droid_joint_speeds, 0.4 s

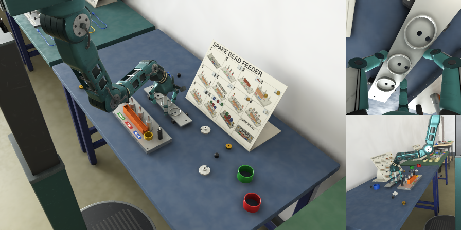R joints -24 8 81 -19 -53 -150, 467 140 25, 0 0 -100, -100 0 0, 82, tips 0 -44 155, 45 26 153, -45 26 153. Torso joints 812. Base. Camera -162 -868 1078, 40 61 -69, 82 -57 -1

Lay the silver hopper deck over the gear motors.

[-0.03, -0.14, 0.46, 0.04, -0.31, -0.08, 0.54, 0.000, 0.000, 0.000, 0.000, 0.000, 0.000, 0.000, 0.000, 0.000, 0.000, 0.000, 0.000, 0.000]
